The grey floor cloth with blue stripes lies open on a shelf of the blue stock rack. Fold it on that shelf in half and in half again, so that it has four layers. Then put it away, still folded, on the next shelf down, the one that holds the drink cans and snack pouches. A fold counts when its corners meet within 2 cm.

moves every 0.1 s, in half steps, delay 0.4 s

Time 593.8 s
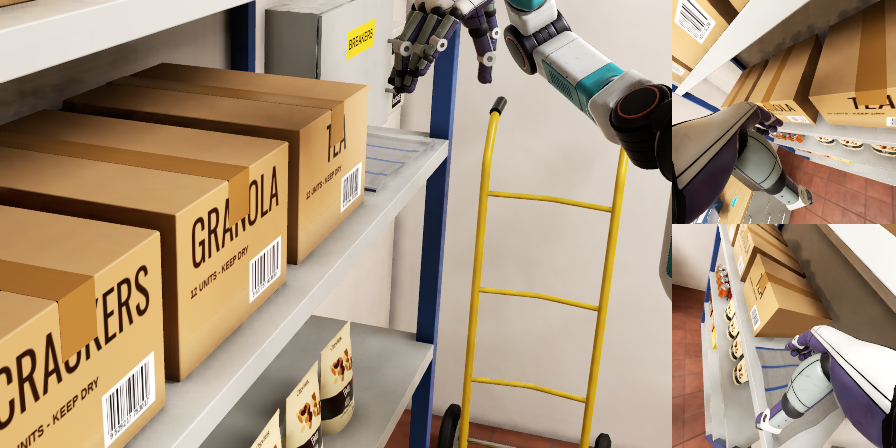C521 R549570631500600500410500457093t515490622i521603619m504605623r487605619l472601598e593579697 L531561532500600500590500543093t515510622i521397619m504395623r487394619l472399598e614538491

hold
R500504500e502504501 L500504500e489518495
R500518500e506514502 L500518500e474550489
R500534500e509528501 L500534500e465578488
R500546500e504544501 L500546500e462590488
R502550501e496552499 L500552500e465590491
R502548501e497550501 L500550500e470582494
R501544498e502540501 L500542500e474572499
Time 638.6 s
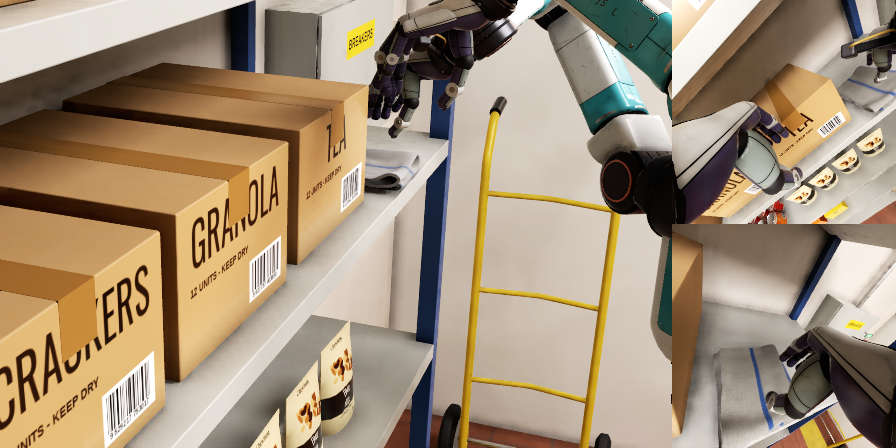C521 R522598624468595502448481583049t515516622i521579623m504580623r487580619l472582606e594555671 L527570551486599506590515460049t515484622i521421623m504420623r488420619l472419606e608565488

R517534468530490499500e481468450
R512534469529496501500e468474448
R509526477520500502500e462488459
R505514489510500502500e475496480
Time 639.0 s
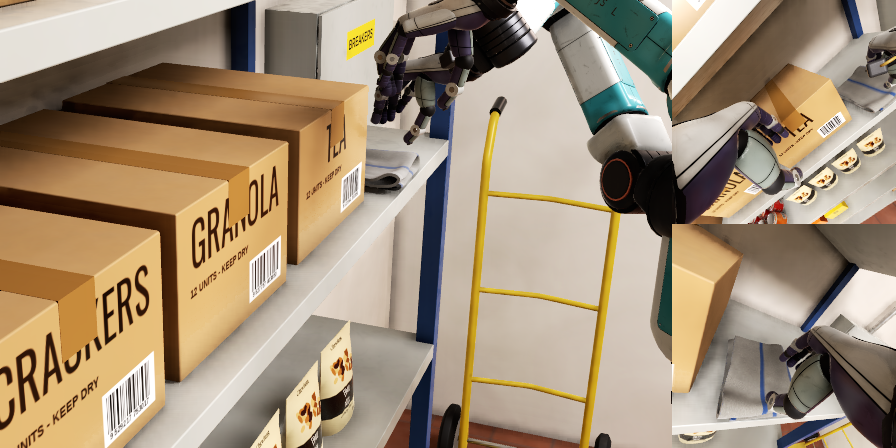C521 R526600620470595509432473568049t515516622i521579623m504580623r487580619l472582606e595556673 L527570552486599506590515460049t515484622i521421623m504420623r488420619l472419606e608565488

Re492500494
hold
hold
R500500500
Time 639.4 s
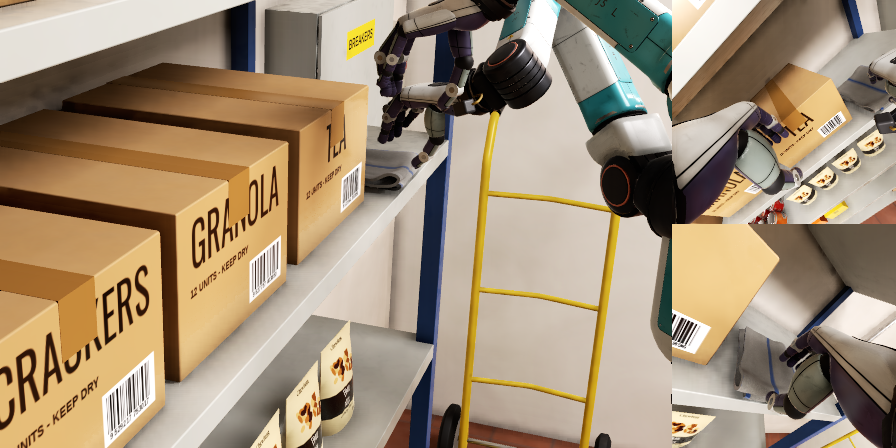C521 R528606615469592526430460559049t515516622i521579623m504580623r487580619l472582606e589551663 L527570551486599506590515460049t515484622i521421623m504420623r488420619l472419606e608565488

hold
R502512501
R502536501
R500550500
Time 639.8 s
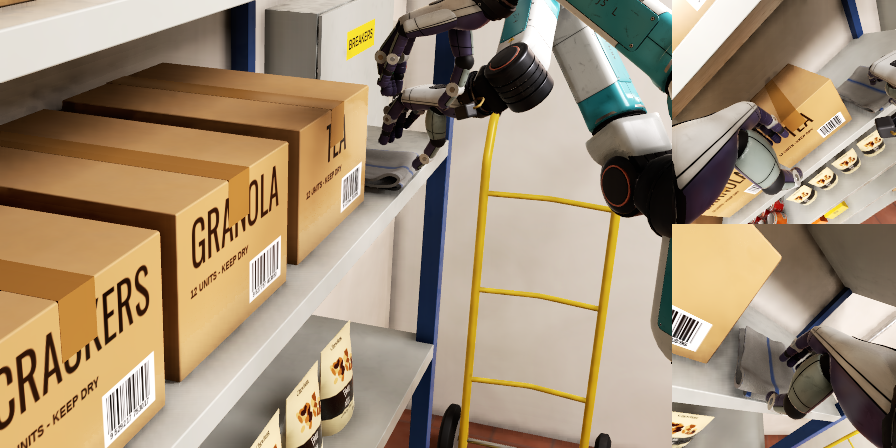C521 R529606615469591526430460559049t515516622i521579623m504580623r487580619l472582606e588551662 L527570551486599506590515460049t515484622i521421623m504420623r488420619l472419606e608565488

R500548500
R503534499t501502500i500499500r500498500l500498500
Rt501507499i500496500m500498500r500495500l500495501
R506500502t500502500i500498500m500498500r500499500l500499500
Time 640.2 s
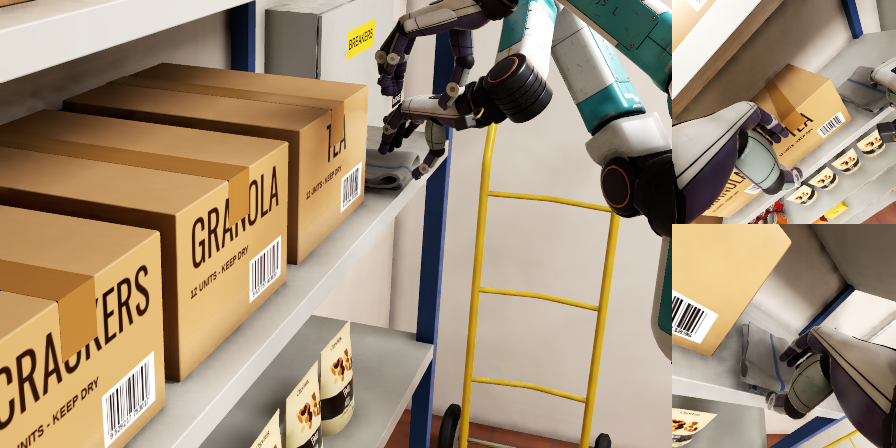C521 R529612615469591526430460559049t515516622i521579623m504580623r487580619l472582606e587551662 L528569551486599506590515460049t515484622i521421623m504420623r488420619l472419606e608565488

R506496502t500502500i500496500m500495500r501497500l500498500
R506496502t500502500i500495500m500495500r500496500l500496501
Rt500503500i500495500m500495500
R504498501t500503500i500495500m500495500r500495500l500495501
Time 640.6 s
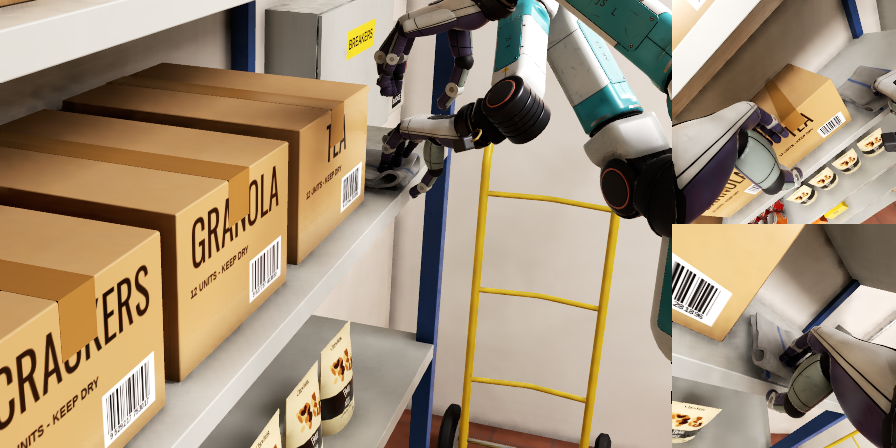C521 R529617615469591526430459559045t515519622i521578623m504579623r487577620l472579607e584552660 L527570551486599506590515460049t515484622i521421623m504420623r488420619l472419606e608565488

R506496502t500503500i500495500m500495500
R506496502t500504500i500494500m500494500r500495500l500496500
R506498502m500495500
R504498501t500504500i500495500m500494500r500495500l500497500
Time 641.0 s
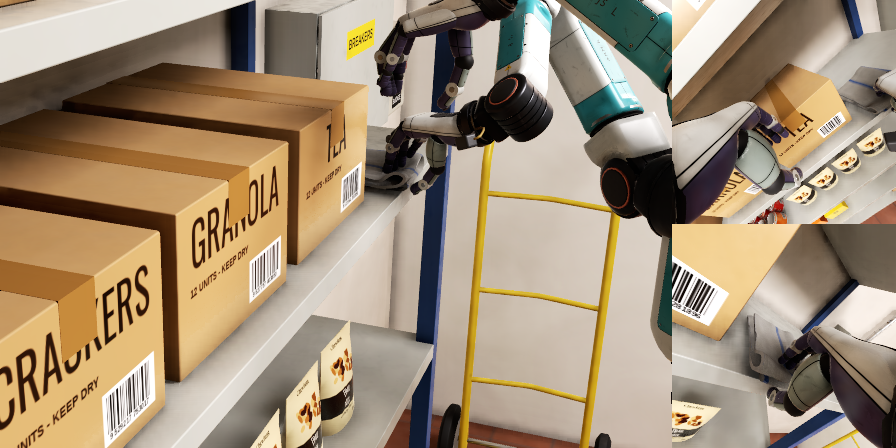C521 R530617615469591526430460559038t515521622i521574623m504575623r487574620l472575608e584552661 L527570551486599506590515460049t515484622i521421623m504420623r488420619l472419606e608565488

R504496501t500504500i500496500l500496500
R504496501t500504500i500494499m500494499r500495500l500495500
R506496502t500504500l500496500
Rt500504500
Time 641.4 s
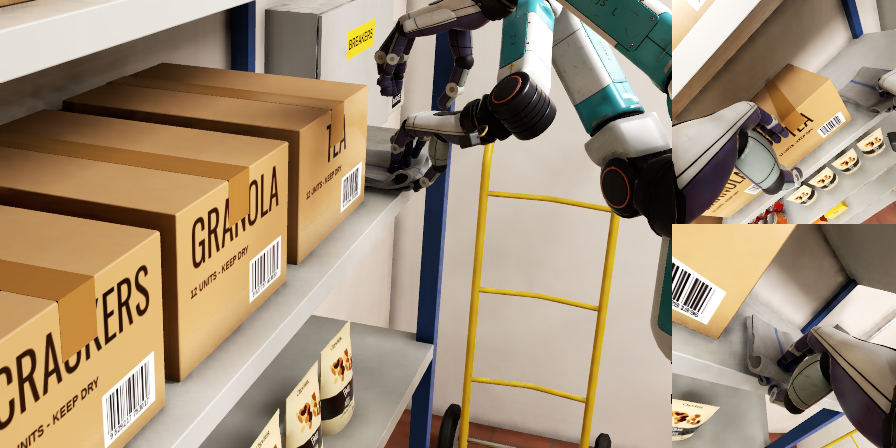C521 R531616615469591526430460559029t515525622i521568623m504569623r487568620l472570608e585552661 L527570551486599506590515460049t515484622i521421623m504420623r488420619l472419606e608565488

Rt500502499i499500500m500499500r500498500l500498500
Rt501518493i499492498m500495498r500495500l500495500
Rt504532484i499482495m500490496
Rt505536479i499478492m500487495
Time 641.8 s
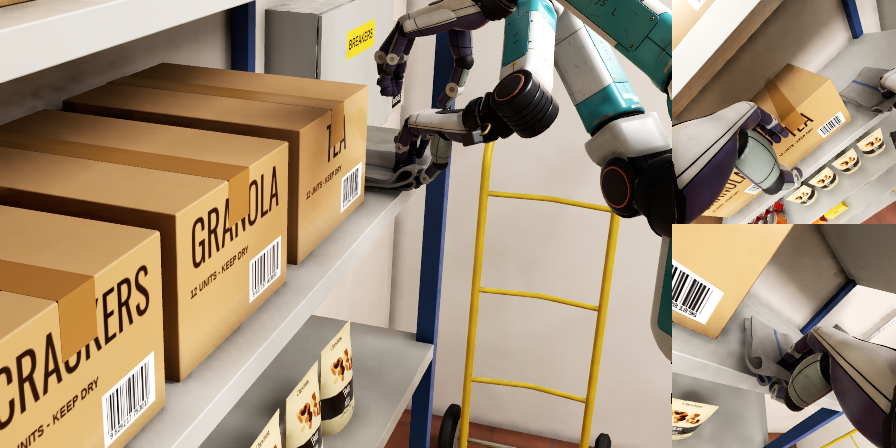C521 R532615616469591526430460559019t515529622i521563622m504564623r487563620l472565608e586552662 L527570551486599506590515460049t515484622i521421623m504420623r488420619l472419606e608565488

Rt505531481i500479492r500498500l500498500
Rt506531481i501478492m501488496r500497500l500497500
Rt506532480m501488495
Rt504533480i493477491m501486495r500497500l500497500
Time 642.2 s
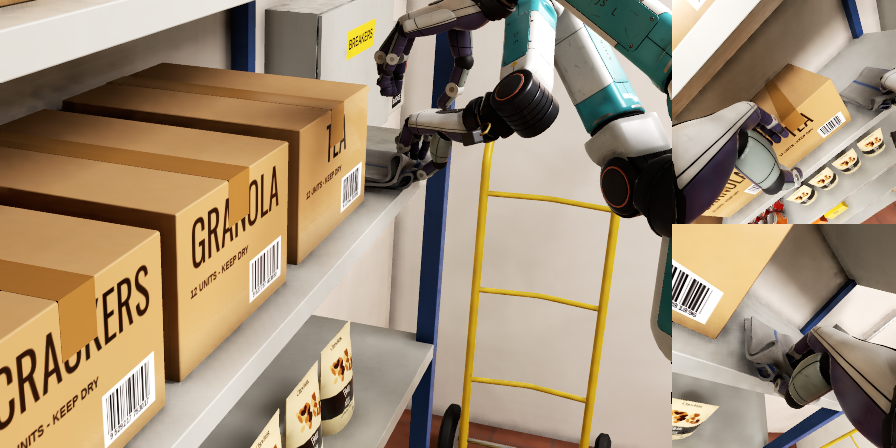C521 R532616616469592526430460559006t516539619i520560622m504560622r487559620l472561608e586552662 L527570551486599506590515460049t515484622i521421623m504420623r488420619l472419606e608565488

Rt504534479i495475490m501485494r500495500l500496499
R505492503499498497500t505534479l500496499
R515474506496492495500t505535478i496475489m502484493r500495499
R526454511493486493500l500498500
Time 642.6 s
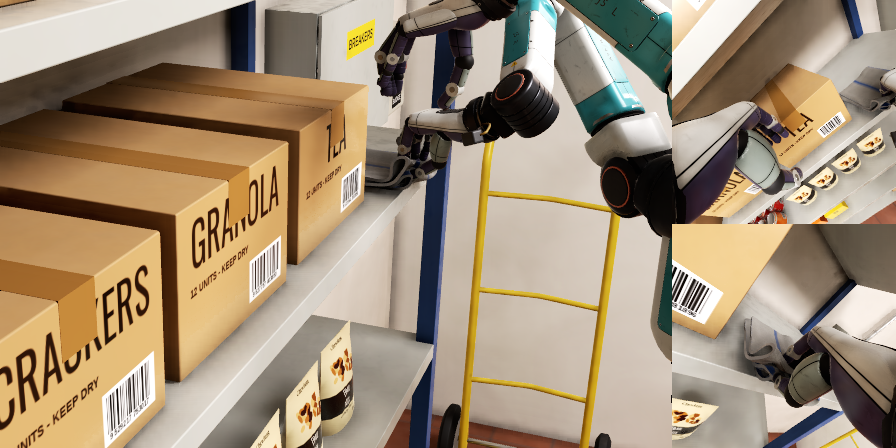C521 R532615616469591526430460559003t517541619i524559622m503559622r487557620l472558608e586552662 L527570551486599506590515460049t515484622i521421623m504420623r488420619l472419606e608565488

R536440515492480490500i497474489
R540436516492478490500
R545438516494478488500e559534555
R546440517495480487500e564526544
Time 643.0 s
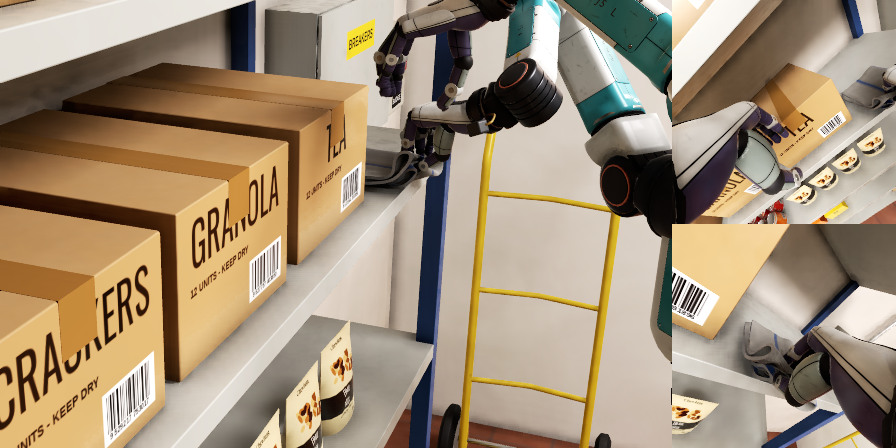C521 R534612616471593523427463557003t516542619i523560622m502558623r487552620l472554607e589553665 L527570551486599506590515460049t515484622i521421623m504420623r488420619l472419606e608565488

R552440519495480487500e566526538
R556440522494478488500e554530535
R561440525495478487500e557528530
R561446525496480488500e550524523
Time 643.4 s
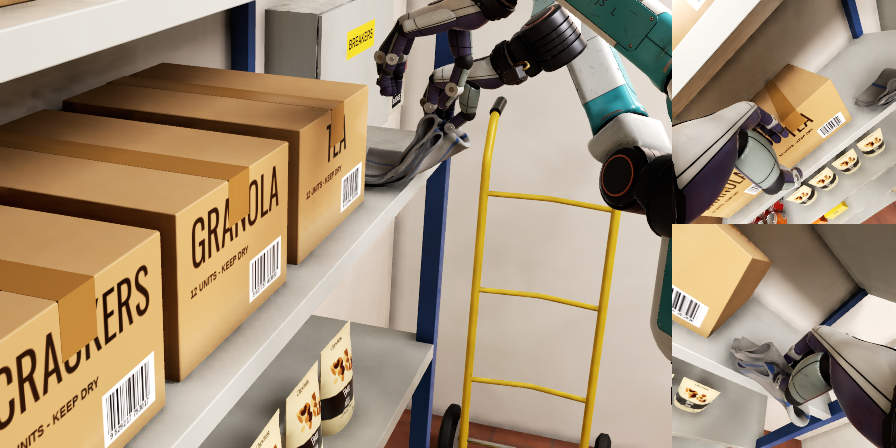C521 R543599620476596513415472546003t517542619i522560622m502558623r487551619l472552607e600561679 L527570551486599506590515460049t515484622i521421623m504420623r488420619l472419606e608565488

R554456520498484489500e546516515
R539470515498488492500e543506505
R520486506
hold
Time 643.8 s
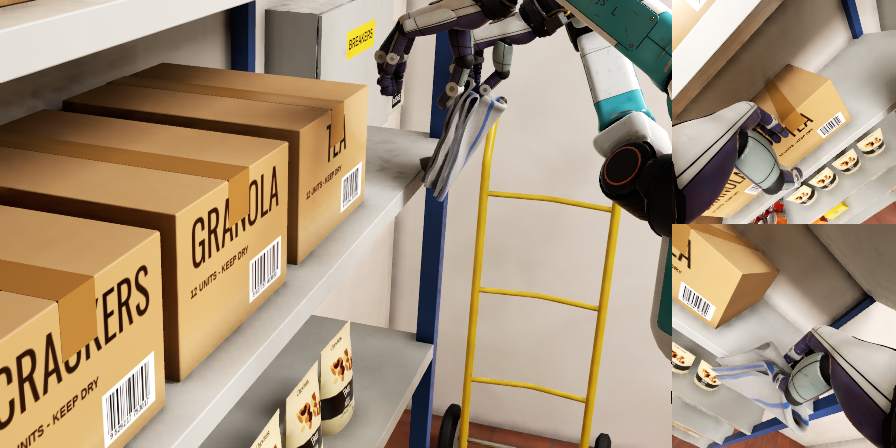C521 R556586624483598505407483532003t517542620i522560622m503557623r487551619l472552607e613567687 L527570552486599506590515460049t515484622i521421623m504420623r488420619l472419606e608565488

Rt504535477
hold
R500498500
hold
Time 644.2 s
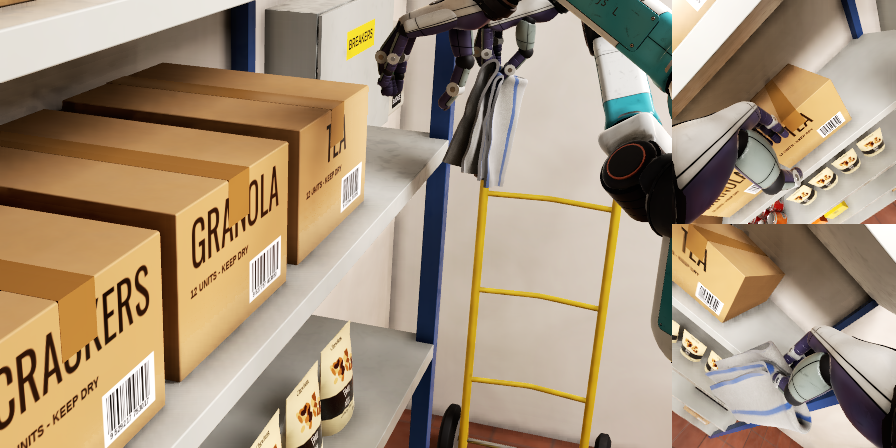C521 R563581627487599503404487525002t518542620i521560622m503557623r487551619l472552607e622570690 L528570551486599506590515460049t515484622i521421623m504420623r488420619l472419606e608565488

hold
hold
hold
hold
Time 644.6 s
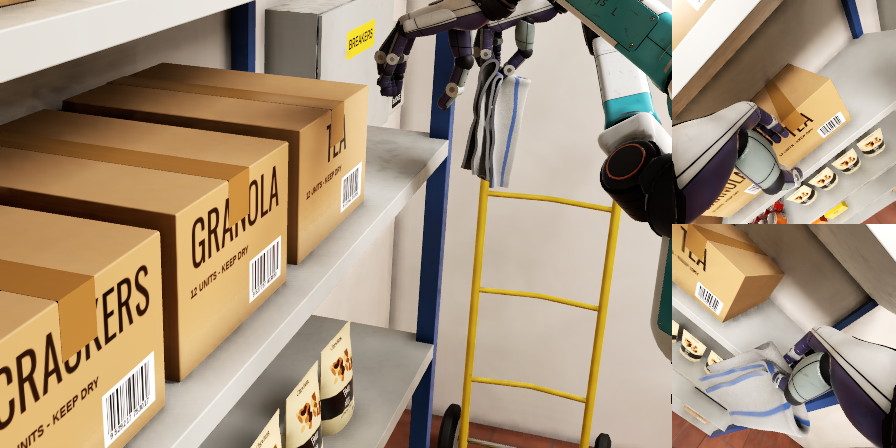C521 R563581627487599503404487525002t518542620i521560622m503557623r487551619l472552607e622570689 L528570551486599506590515460049t515484622i521421623m504420623r488420619l472419606e608565488

hold
hold
R500502500 L500502500
R500508500e504508498 L500508500e491520499
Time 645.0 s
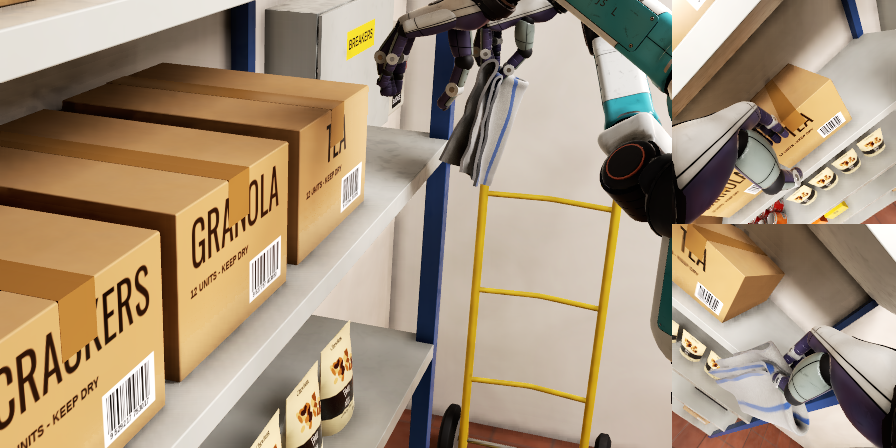C521 R563581627487599503404487525002t518542620i521560622m503557623r487551619l472552607e621569689 L527570551486599506590515460049t515484622i521421623m504420623r488420619l472419606e608565488

R502514501e508514496 L501516498e486534500
R500520500e508520496 L500522500e486540500
R500526500e507526497 L500526500e486542500
R502532501e504532498 L500534500e487548498
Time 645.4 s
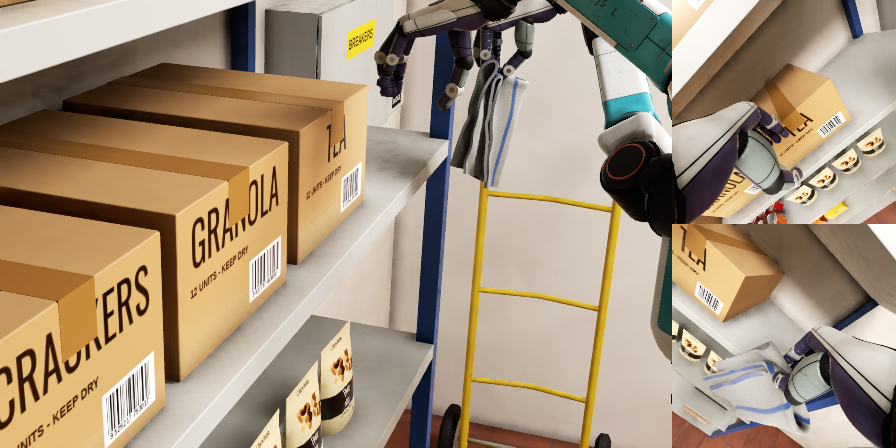C521 R562581627487599503404487525002t518542620i521560622m503557623r487551619l472552607e621570689 L527570551486599506590515460049t515484622i521421623m504420623r488420619l472419606e608565488

R502538501e503538499 L502540501e487552498
R501544498e503540499 L500544500e488554496
R501548498e501542498 L500548500e486556495
R500544500e500542500 L500546500e488552496
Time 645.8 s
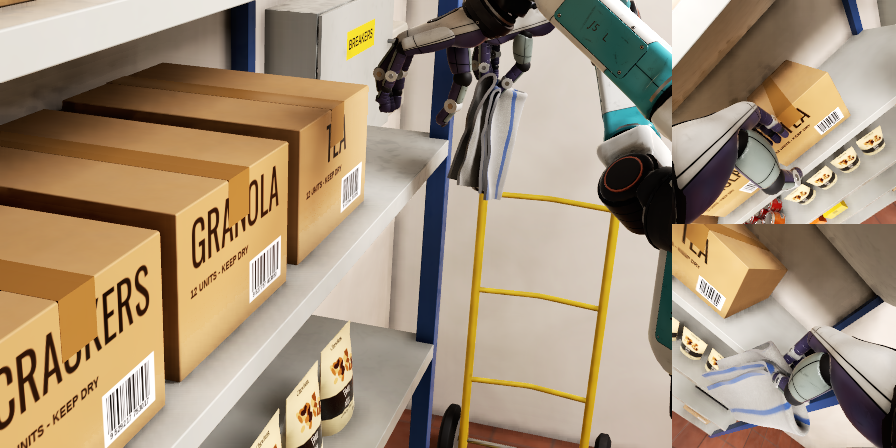C521 R562587627488599503404487525002t518542620i521560622m503557623r487551619l472552607e623574689 L527576551486599506590515460049t515484622i521421623m504420623r488420619l472419606e605573488

R500538500e501540498 L500540500e491546499
R500538500499500497500e499540497 L500538500e491548499
R500540500e499542497 L502540501e490550500
R500544500500500500500e501546498 L500544500e490552498
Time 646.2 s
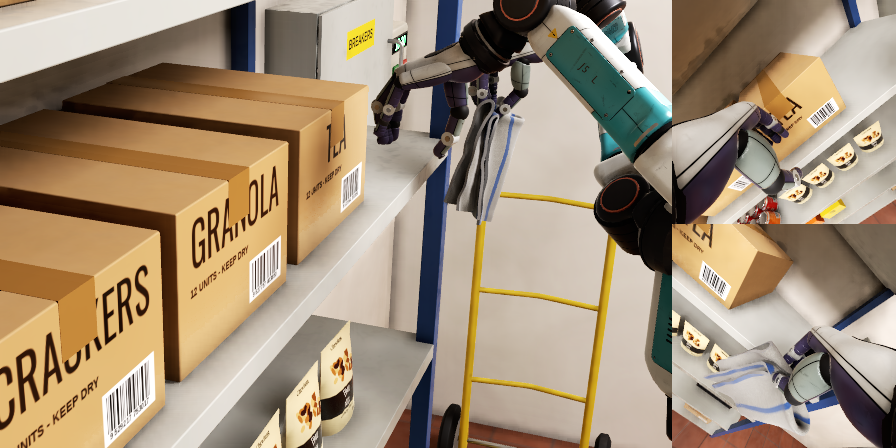C521 R562597627487599504404487525002t518542620i521560622m503557623r487551619l472552607e623583689 L527586551486599506590515460049t515484622i521421623m504420623r488420619l472419606e602585487

R500542500e500546500 L501544498e490550498
R503542499e498544499 L501542498e490550498
R501538498e499542497 L500538500e491546499
R500540500e499542497 L500540500e491546499
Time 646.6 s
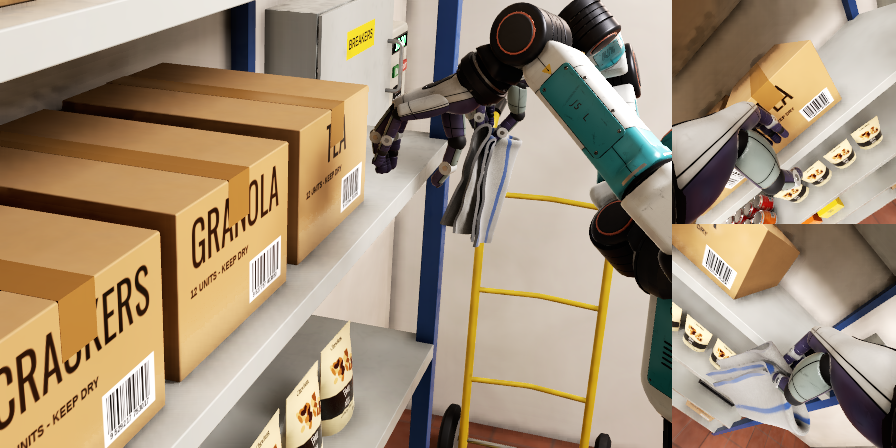C521 R562606627489599503404488525002t518542620i521560622m503557623r487551619l472552607e623592689 L527595551486599506590515460049t515484622i521421623m504420623r488420619l472419606e600596487

R500540500e498542499 L500540500e491546499
R500538500e497542498 L502538501e491544499
R500536500e497542498 L502536501e490544500
R500540500e498544499 L500542500e490548498
